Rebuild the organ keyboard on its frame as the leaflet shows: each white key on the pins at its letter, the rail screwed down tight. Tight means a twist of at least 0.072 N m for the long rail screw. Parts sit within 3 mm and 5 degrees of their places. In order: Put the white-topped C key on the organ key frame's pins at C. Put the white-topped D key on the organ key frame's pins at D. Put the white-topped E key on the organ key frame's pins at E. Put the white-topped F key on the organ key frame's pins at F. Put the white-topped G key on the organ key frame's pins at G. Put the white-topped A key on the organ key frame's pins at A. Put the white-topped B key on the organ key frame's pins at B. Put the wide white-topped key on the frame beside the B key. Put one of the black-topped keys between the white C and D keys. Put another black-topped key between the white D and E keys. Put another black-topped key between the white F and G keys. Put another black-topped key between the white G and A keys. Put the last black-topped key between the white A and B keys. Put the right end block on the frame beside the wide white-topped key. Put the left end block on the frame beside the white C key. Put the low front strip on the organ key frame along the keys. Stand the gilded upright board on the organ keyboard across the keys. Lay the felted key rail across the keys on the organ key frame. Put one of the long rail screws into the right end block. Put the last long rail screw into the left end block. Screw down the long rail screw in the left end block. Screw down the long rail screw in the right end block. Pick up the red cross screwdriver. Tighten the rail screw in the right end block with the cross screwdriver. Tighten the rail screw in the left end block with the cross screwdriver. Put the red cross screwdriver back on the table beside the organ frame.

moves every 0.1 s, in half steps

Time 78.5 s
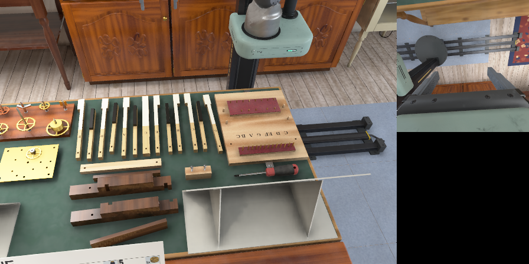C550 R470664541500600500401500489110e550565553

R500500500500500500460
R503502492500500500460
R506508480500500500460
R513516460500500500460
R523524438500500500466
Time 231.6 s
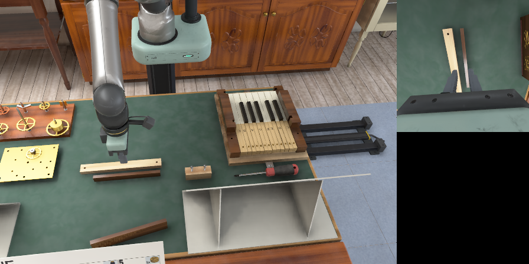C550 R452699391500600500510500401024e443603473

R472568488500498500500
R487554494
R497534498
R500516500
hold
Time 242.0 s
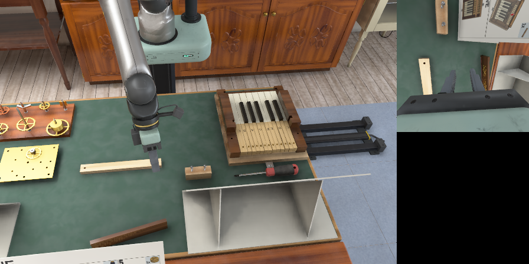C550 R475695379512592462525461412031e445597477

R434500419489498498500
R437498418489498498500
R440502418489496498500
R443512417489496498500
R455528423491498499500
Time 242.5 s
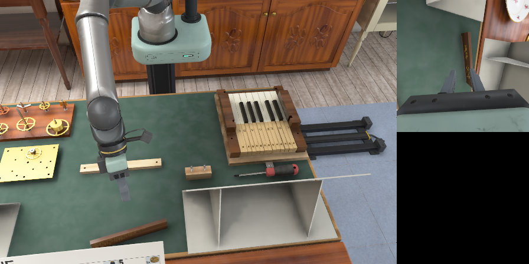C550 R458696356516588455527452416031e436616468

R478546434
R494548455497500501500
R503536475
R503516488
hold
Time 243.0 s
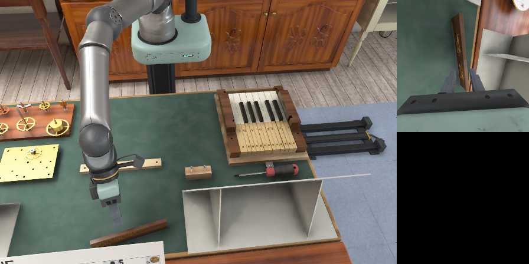C550 R455705345516587453527450418031e439632460

hold
hold
R502512494
R503524488
R508536481
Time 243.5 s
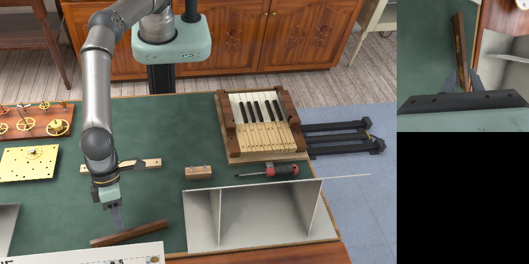C550 R456708344516587453527450418031e441635459

R509538477
R509534480500498500500
R505526486500498500490
R501516498
R498510506
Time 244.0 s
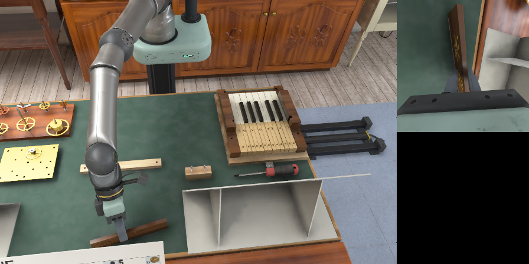C550 R458716340516587453528450418021e446647456

R496508509
R495508511
R497504512
R498504511
hold
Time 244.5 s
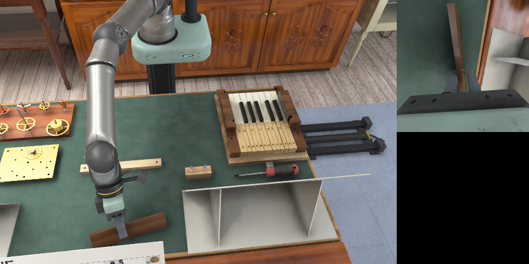C550 R457718343516587453528450418021e442643457

hold
R500500500500500500479
hold
hold
hold
R499500502
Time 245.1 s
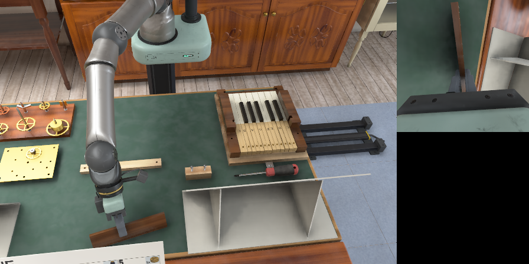C550 R456718343516587453528450418009e442643457

R498490506
R497474512
R493450522
R490430532
R491418545
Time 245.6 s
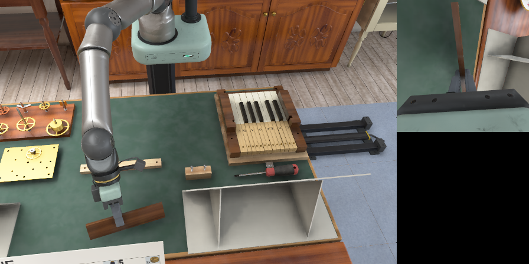C550 R455708348516587453528450418009e437630462

R497420554
R517442567504502501500
R537468581511504502500
R551484586513504502500
R557494587512504501500
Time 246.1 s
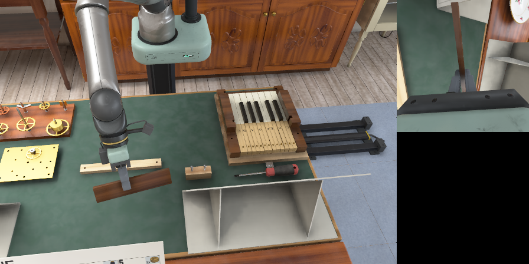C550 R461694367514589457527455415009e437605474

R564498583511504502500
R573498577511504502500
R580500567513504502500
R584502562515506503500e549474509
R589502558515506503500e550480508
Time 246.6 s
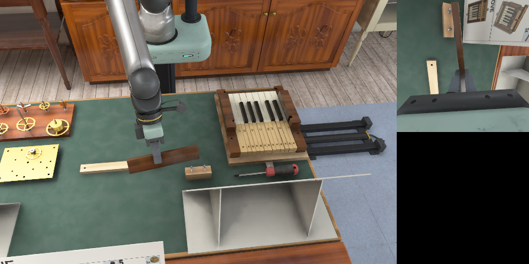C550 R481694388510594467523465409009e449592481

R590500557513504502500
R588500555513504502500
R588500555512504503500
R588500555511504502500
R588500555511504502500
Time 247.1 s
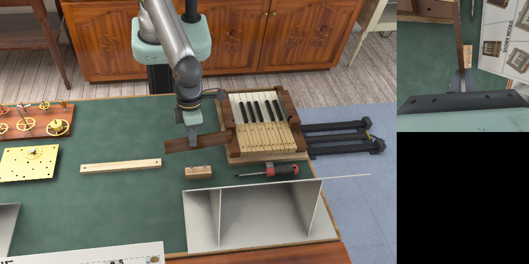C550 R505694404506597477520476405009e464587483

R588500555513504502500
R588500555513504502500
R588500555511506502500
R588500555511504502500
R589500554512504503500
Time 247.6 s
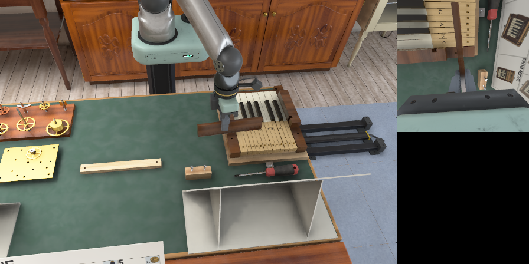C550 R530694420503599488516487402009e478587485

R588500555513504502500
R590500557512504501500
R585500553511504502500
R573502545509504501500
R557508537509504501500
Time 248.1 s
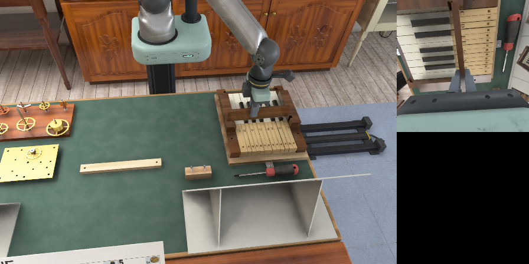C550 R553694435500600498512498401009e491591485

R533516523
R516522509
R503514502
hold
hold
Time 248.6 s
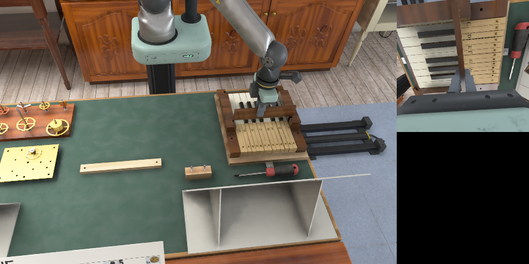C550 R557698438500600500511500401009e495593484

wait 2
R498500499
R498504499500498500500
R498510499
R500512500
R500510500
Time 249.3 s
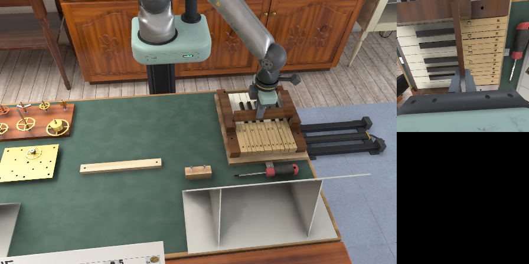C550 R557700438500600500512500401009e495594483

R500510500
R500514500
R500500500500500500500
R498498499501500498500
hold
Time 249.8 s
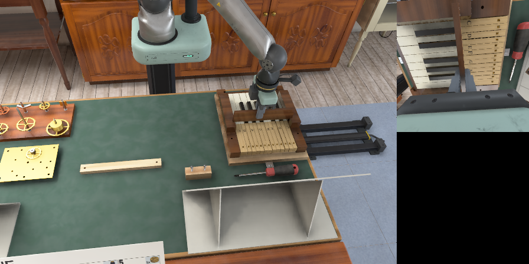C550 R557700438499600500512500401009e495594483

R500500500
hold
hold
R500496500
R499492502
hold
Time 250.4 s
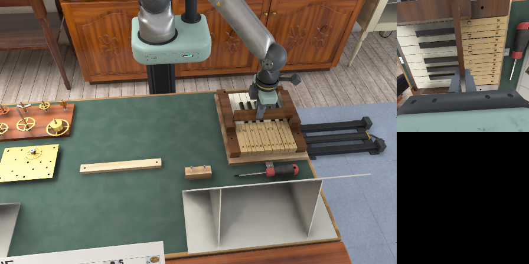C550 R557699438499600500512500401009e495594483

hold
hold
R500502500501500498500
R500506500
R500510500
R502512501
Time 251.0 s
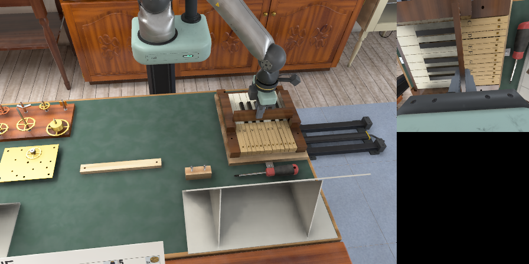C550 R557700438500600501512501401009e495594483

R500512500
R500512500
R500510500
R500510500
R500510500
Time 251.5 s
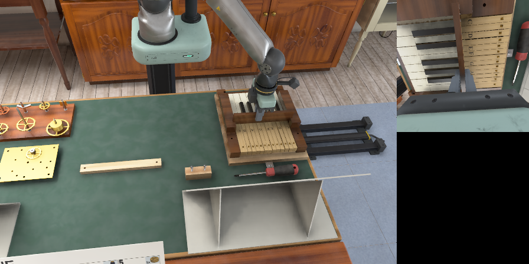C550 R557704438500600501512501401009e495596482

R501512498
R501512498
R500510500
R500506500
hold
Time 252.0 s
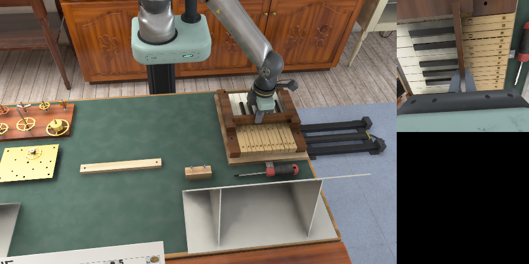C550 R557706438501600501512501401009e496597481

hold
R500500500500500500500
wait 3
R500500500500500500514
R500500500500500500507
hold
